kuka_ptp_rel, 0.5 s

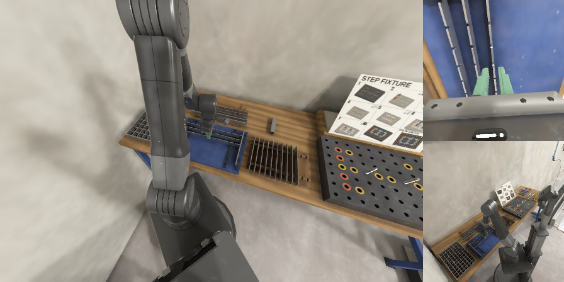R joints 38 36 110 -1 34 102, 313 -284 37, -1 0 -100, -64 77 0, 16. Torso joints 480. Base. Head -32 54. Camera -107 -40 659, 50 -30 -81, -52 -85 0

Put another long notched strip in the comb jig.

PTP_REL {A1 1.38, A2 1.23, A3 -9.17, A4 0.08, A5 7.94, A6 -1.49}
